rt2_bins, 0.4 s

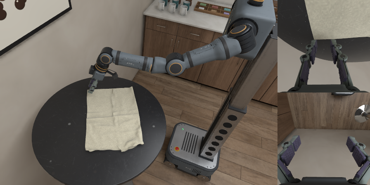R 403 -338 1417, 0 0 -100, 0 100 0, 106. L 711 465 1127, 37 21 -90, -49 87 1, 33. Camera 224 1087 1908, 22 -65 -73, -93 -38 5

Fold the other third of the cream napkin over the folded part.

0 128 128 128 128 128 128 0 128 128 128 128 128 128 176
